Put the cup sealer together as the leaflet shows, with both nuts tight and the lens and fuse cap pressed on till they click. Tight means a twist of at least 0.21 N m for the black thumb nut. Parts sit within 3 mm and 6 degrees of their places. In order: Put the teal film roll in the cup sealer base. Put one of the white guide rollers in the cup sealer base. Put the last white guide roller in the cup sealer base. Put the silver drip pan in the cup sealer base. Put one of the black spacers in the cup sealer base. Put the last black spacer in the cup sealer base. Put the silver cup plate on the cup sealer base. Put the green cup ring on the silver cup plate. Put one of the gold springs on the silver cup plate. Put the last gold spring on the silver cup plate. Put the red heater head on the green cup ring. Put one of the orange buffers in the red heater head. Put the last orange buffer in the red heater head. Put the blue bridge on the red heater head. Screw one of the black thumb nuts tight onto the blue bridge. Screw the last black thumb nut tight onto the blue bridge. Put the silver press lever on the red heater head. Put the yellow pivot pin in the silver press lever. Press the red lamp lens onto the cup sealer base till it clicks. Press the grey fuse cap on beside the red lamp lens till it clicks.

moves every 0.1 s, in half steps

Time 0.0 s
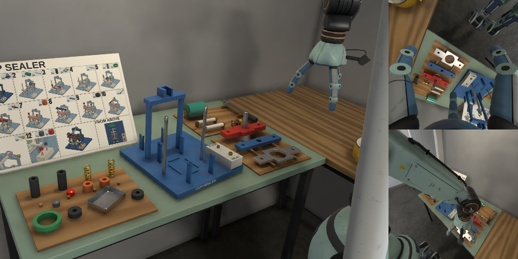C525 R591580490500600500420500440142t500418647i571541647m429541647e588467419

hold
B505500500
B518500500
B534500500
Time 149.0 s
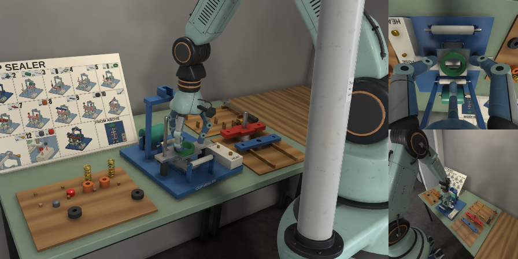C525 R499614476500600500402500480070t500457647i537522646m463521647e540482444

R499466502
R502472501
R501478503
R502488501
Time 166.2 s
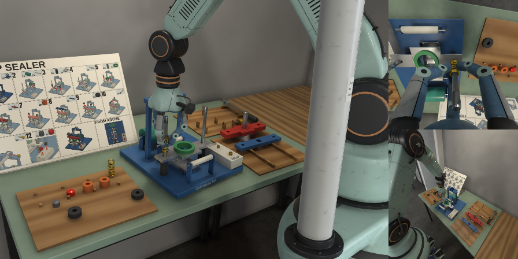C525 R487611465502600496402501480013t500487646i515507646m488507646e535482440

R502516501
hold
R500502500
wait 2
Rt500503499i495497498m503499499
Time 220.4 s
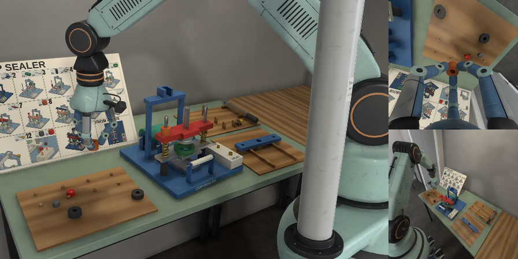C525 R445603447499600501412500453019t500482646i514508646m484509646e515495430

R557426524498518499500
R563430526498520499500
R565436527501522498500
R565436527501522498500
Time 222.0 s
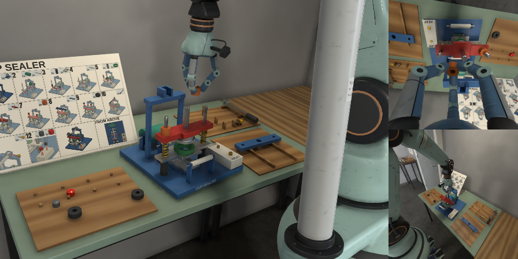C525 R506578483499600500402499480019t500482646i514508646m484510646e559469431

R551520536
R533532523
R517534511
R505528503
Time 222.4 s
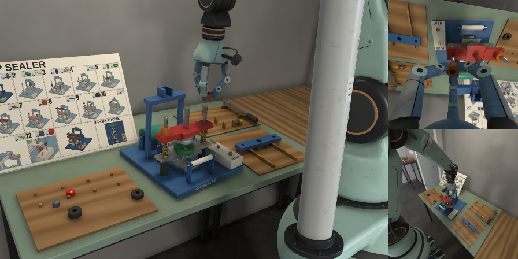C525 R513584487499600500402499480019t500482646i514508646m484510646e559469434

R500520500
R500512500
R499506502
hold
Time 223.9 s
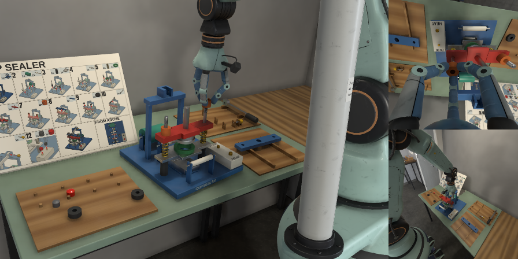C525 R513588487500600500402500480019t500482646i514508646m484510646e557470436

R498510499
R498512499
R500512500
R502510501
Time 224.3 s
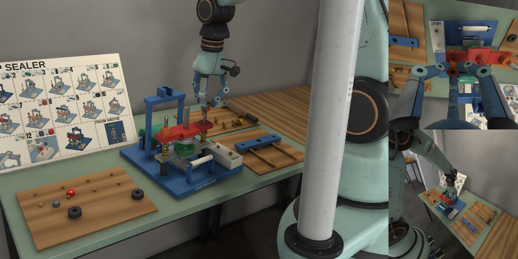C525 R513591487500600500402500480019t500482646i514508646m484510646e556471437

R502508501
R500508500
hold
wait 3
R500502500
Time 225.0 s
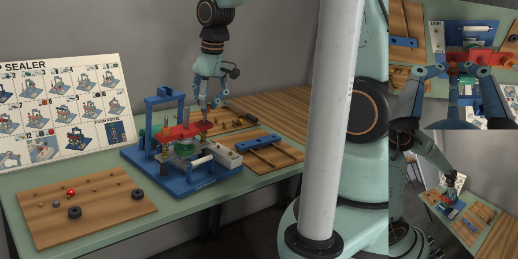C525 R513592487500600500402500480019t500482646i514508646m484510646e556472438

R502506501
R502508501
R499510502
R500514500
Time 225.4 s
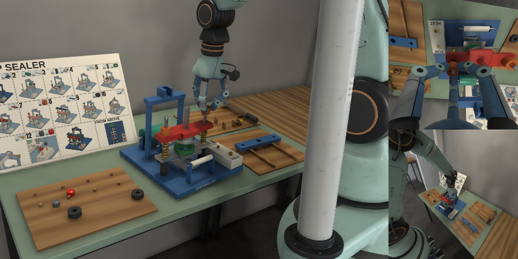C525 R513594487500600500402500480019t500482646i514508646m484510646e555472439

R500518500
R500522500
R500522500
R500518500
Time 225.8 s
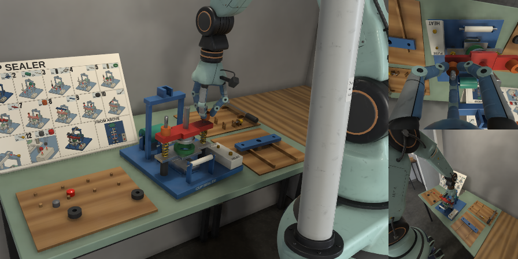C525 R513598487500600500402500480019t500482646i514508646m484510646e553474441

R500512500
R500510500
hold
hold
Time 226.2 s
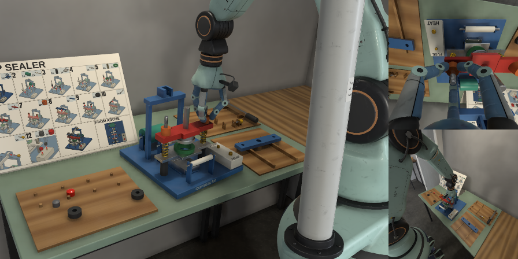C525 R513600487500600500402500480019t500482646i514508646m484510646e552475442

hold
Rt500505498i493497497m507496497
Rt500499500i499500500m501500500
Rt500498500i502501500m498501500
Rt500496500i504502500m497502500
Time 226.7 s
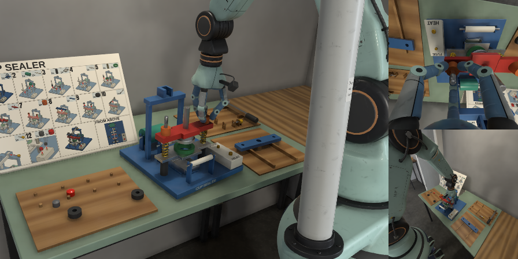C525 R513600487500600500402500480023t500480646i516509647m482511647e552475442

Rt500492500i509505500m493504500
Rm493504500
Rm496502500
hold
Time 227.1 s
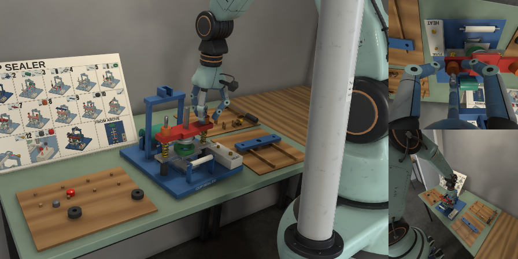C525 R513600487500600500402500480039t500473646i523514647m476514646e552475442

R500498500
R500494500
R500482500
R502468501
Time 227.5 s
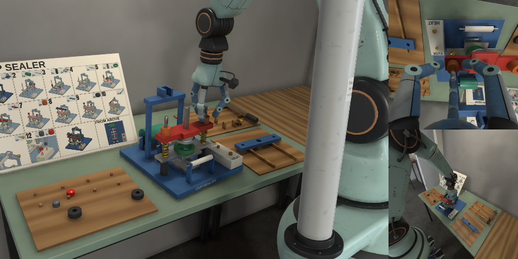C525 R513598487500600500402500480039t500473646i524514647m476514646e553474441

R502458501
R503454499
R501456498
R500466500
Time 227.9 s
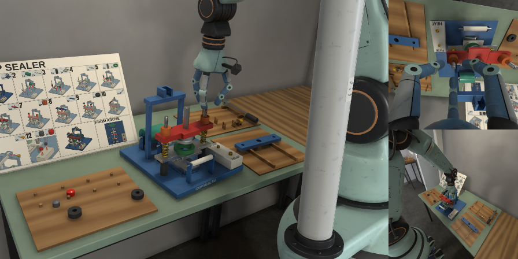C525 R513588487499600501402500480039t500473646i524514647m476514646e557471436

R500478500
hold
R500498500
hold
hold
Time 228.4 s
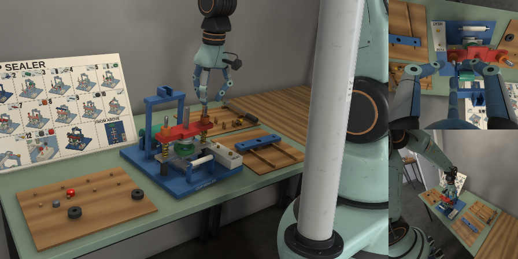C525 R513586487500600500402500480039t500473646i524514647m476514646e558470435

R517502511500502500500t500487500i511506500m489506500
R535502524500506500500t500481500i516509500m484509500
R556502536500508500500
R569502545500508500500
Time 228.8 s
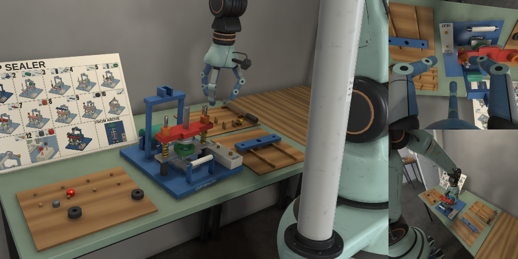C525 R520587492499600500401499484069t500457646i536521647m464521647e560470436

R577504551500510500500
R581506553501510498500
R580516550501508498500
R582528551501508498500
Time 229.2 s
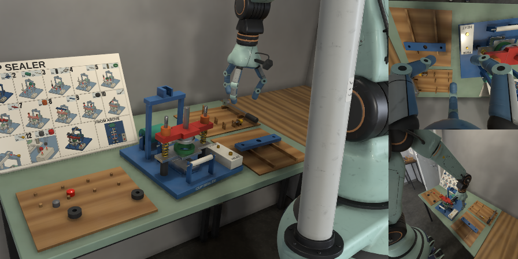C525 R540589504499600500400499491076t500454646i540523647m461523646e564471441

R576540549501508498500
R569550545
R562562542501502498500
R557572539
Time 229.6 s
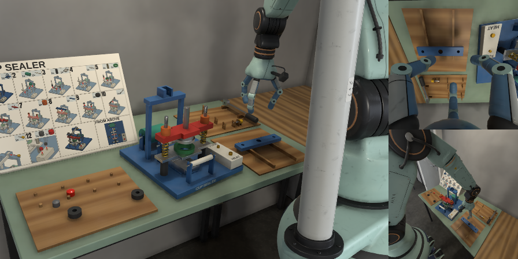C525 R554601514500600500400500494076t500454646i540523647m460523646e566476452

R550580534
R542582527
R529582519
R514580512
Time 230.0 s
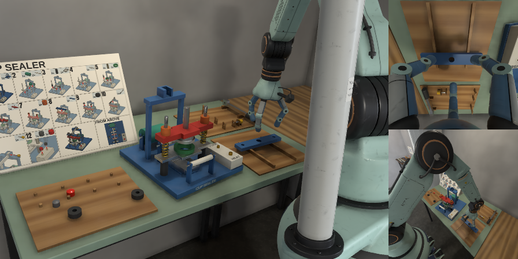C525 R562619519500600500400500494076t500454646i540523647m460523646e568486466

R505574507
R501564503
R500548500
R498534499
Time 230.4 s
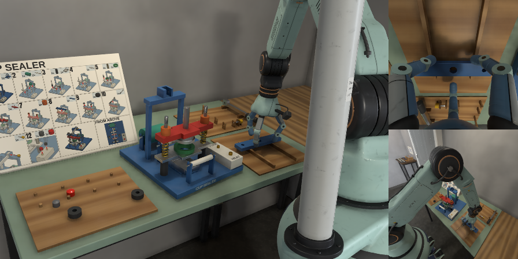C525 R563631520500600500400500494076t500454646i540523647m460523646e567494474

R498522499
R500516500
R499508502
hold
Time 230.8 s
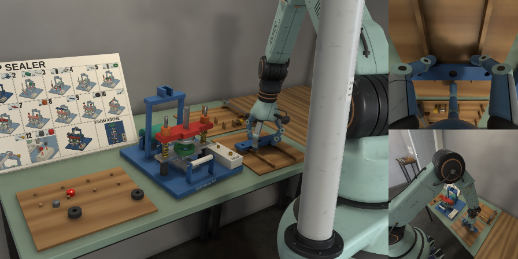C525 R562634520500600500400500494076t500454646i540523647m460523646e566497476

R500500500
hold
Rt500510500i493496500m507496500
Rm504498502
Ri493496500m504498502
Ri495497500m504498502
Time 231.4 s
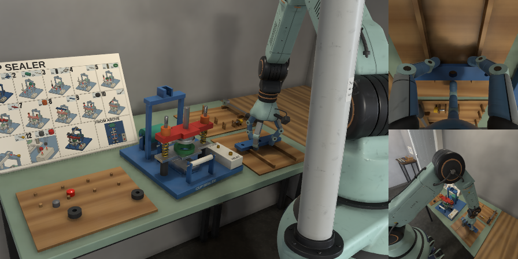C525 R563634520500600500400500494063t500463646i534519647m464521648e566497476

Rt500503501m504498502
Rt500504501i498499500m504497502
Rt500504501m504497501
Rt500503500m506496500
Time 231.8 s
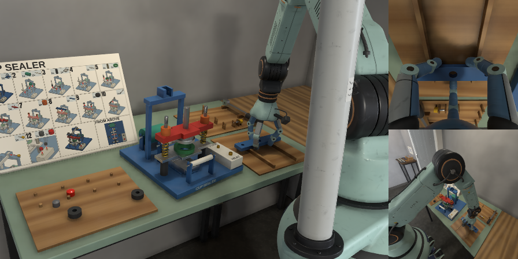C525 R563634520500600500400500494055t500466647i531518647m468518650e566497476

Rt500500499m507496500
Rt500498499m507496500
Rt500496498m507496500
Rt500495498m508496499
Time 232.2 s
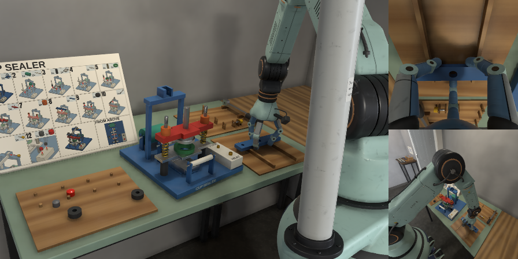C525 R562634520500600500400500494052t500465646i531517647m473516651e566496476

Rt500495498
Rt500498500i498502499
R500496500t500501502
R500490500t500504503i496503498
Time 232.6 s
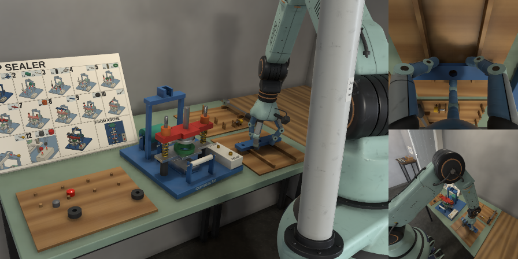C525 R563634520500600500400500494054t500461646i532518647m474515651e566496476

R500484500
R500480500
R500480500
R500480500
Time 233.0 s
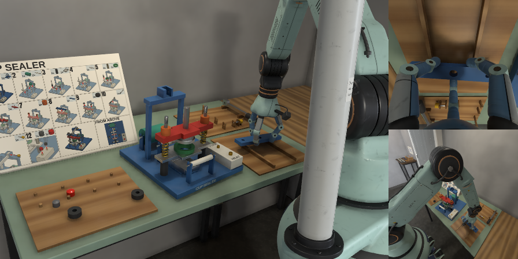C525 R563631520500600500400500494054t500463648i531519646m474516651e566494474

R500484500
R500488500
hold
hold
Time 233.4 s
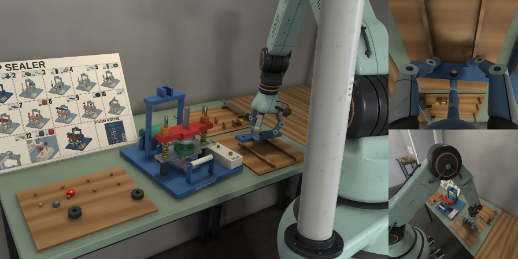C525 R563628520500600500400500494054t500463648i531519645m474516651e567492473

hold
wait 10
R499486502
R497472501
R498454499
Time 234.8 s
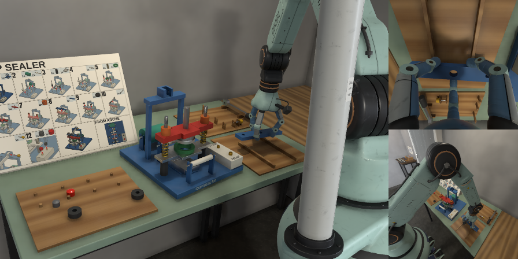C525 R562625520500600500400500494054t500463648i531519645m474516651e567491471

R497442496
R498436495
R498434495
R497432496
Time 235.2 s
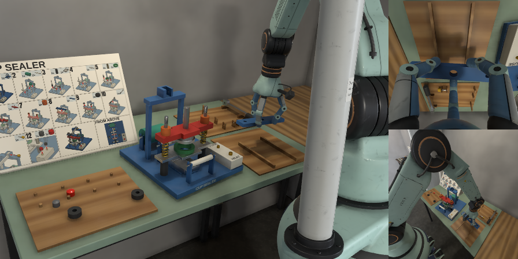C525 R562612519500600500400500494054t500463648i531519645m474516651e568483463

R493432496
R487436491500498500500
R480438486501496498500
R473442478501494498500
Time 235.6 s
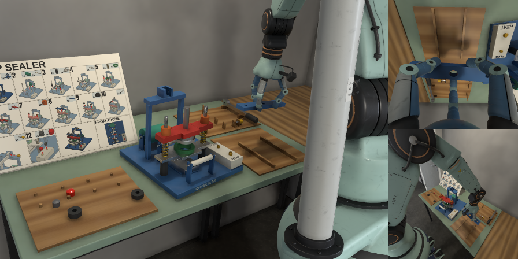C525 R559598517501600501400501493054t500463648i531519645m474516651e568476454

R466442474503492499500
R459446471504490497500
R454450466504490497500
R449456464504490497500
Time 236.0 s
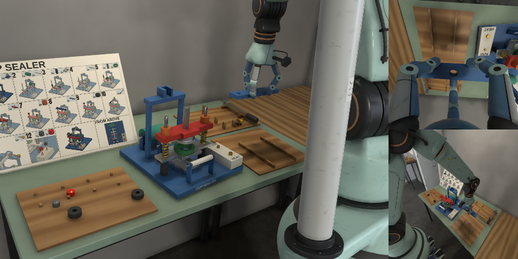C525 R551586511502600504401503486054t500463648i531519645m474516651e567471442

R443462461501490498500
R441470457501492498500
R444478459501494498500
R442482458
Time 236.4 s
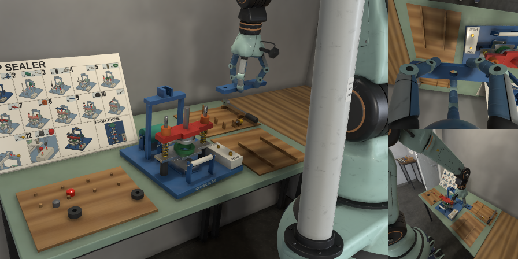C525 R538580502504600506402505480054t500463648i531519645m474516651e566468434

R440486459500498500500
R440490459502498501500
R442494458
R440496455
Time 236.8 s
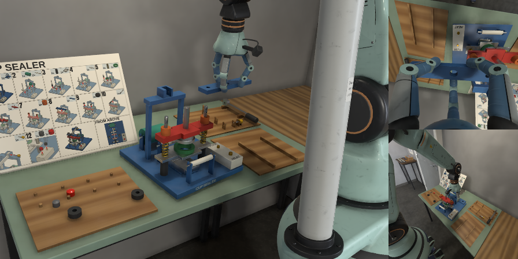C525 R526578493504600507402506479054t500463648i531519645m474516651e565467430

R439498452
R436498453
R435498455
R439498457
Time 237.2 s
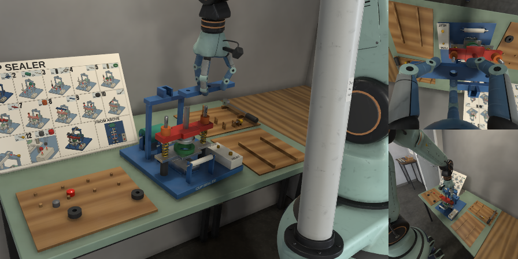C525 R512577483504600507402506479054t500463648i531519645m474516651e562467429

R441502457
R452514465
R468524475
R483526485
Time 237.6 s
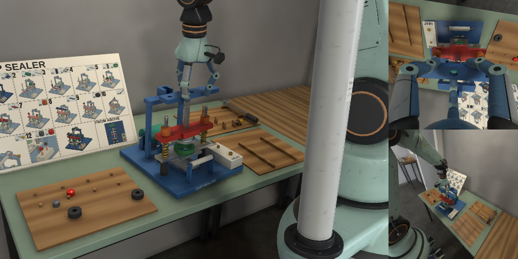C525 R502580475505600507402506479054t500463648i531519645m474516651e557468429

R495524493
R501518498
R502514501
hold
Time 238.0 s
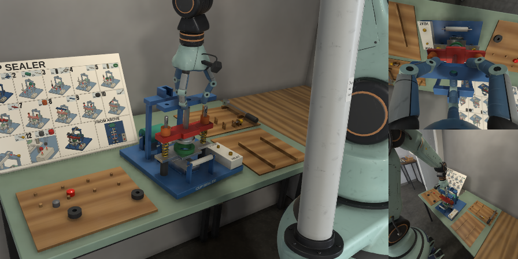C525 R501585475504600507402505479054t500463648i531519645m474516651e555470430

R500502500
hold
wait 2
R500500500
R500504500
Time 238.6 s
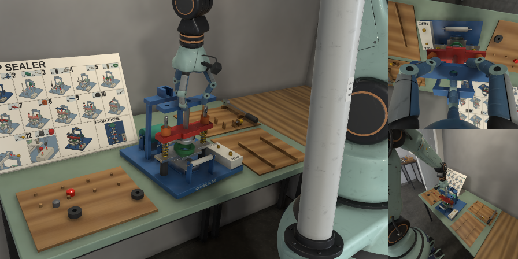C525 R501585475504600507402505479054t500463648i531519645m474516651e555470431

R500506500
R500506500
R500508500
R502508501
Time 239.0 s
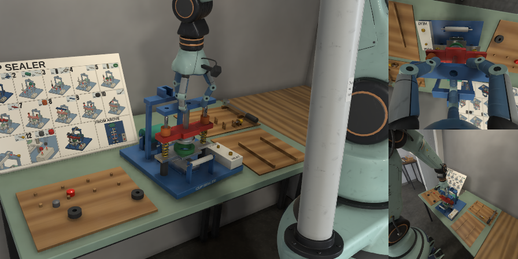C525 R501587475504600507402505479054t500463648i531519645m474516651e554470431

R502510501
R500508500
R500508500
R500506500
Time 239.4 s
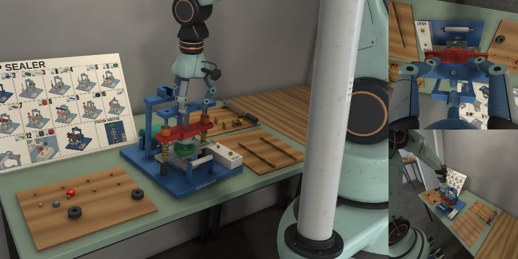C525 R501589475504600507402505479054t500463648i531519645m474516651e553471432

R500506500
R500504500
R500504500
hold
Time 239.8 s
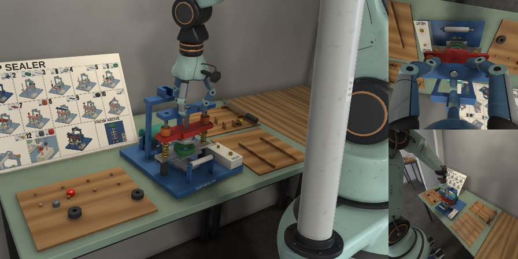C525 R501591475504600507402505479054t500463648i531519645m474516651e552471433

R500502500
hold
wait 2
R500500500
R500502500
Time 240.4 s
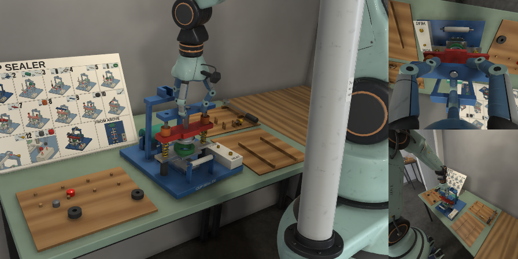C525 R501591475504600507402505479053t500463648i531519645m474516651e552471433

R500506500
R500510500
R500510500
R499510502
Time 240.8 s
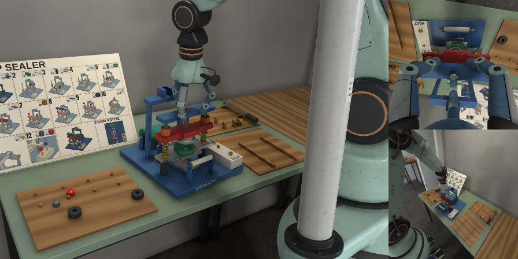C525 R501593475504600507402505479053t500463648i531519645m474516651e551472434

R500508500
R500504500
R500502500
R500502500
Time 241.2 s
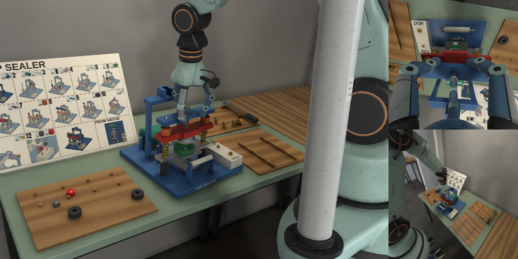C525 R501594475504600507402505479054t500463648i531519645m474516651e550472434

R500502500
R498502499
hold
R500502500
hold
R500502500
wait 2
R500500500
hold
R500500500
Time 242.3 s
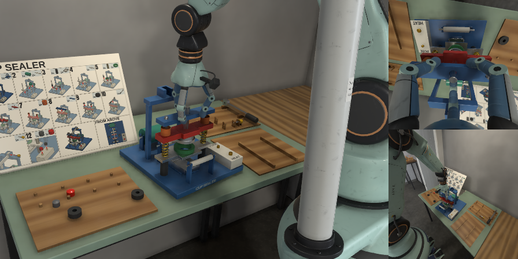C525 R501595475504600507402505479053t500463648i531519645m474516651e550472434

R501500498
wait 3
R500500500
hold
R503500499
hold
